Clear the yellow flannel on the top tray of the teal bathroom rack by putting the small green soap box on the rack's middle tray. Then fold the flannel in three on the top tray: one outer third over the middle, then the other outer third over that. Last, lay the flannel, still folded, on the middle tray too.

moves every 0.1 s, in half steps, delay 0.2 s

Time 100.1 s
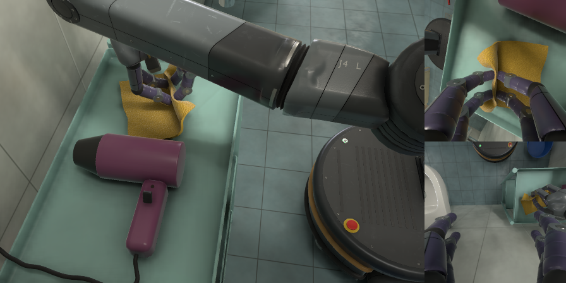C554 R476564431500600500485500401151t522413676i522587676m478587676r478413676e567516486 L476628374522597505405523476000t522510674i522491674m478490674r478509674e552571315

L486508496504500484500
L486506496504500484500
L486506498504500484500
L490506498504500486500
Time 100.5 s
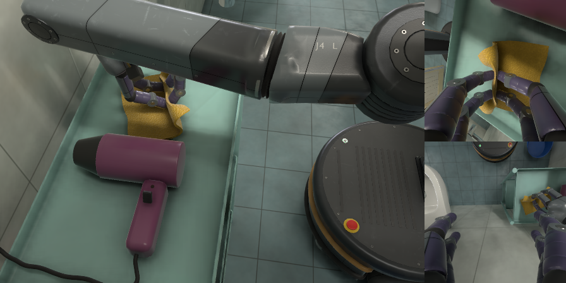C554 R476564431500600500485500401151t522413676i522587676m478587676r478413676e567516486 L473629373535593509409536477000t522510674i522491674m478490674r478509674e548569325

L496502498
hold
hold
L500500500
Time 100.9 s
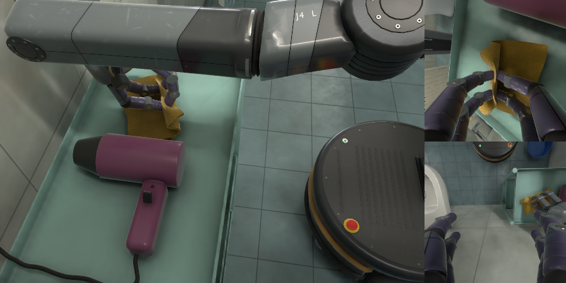C554 R475564431500600500485500401151t522413676i522587676m478587676r478413676e567516486 L472630373544589511414546478000t522510674i522491674m478489674r478509674e544564336

L500500502500500500500
hold
hold
hold
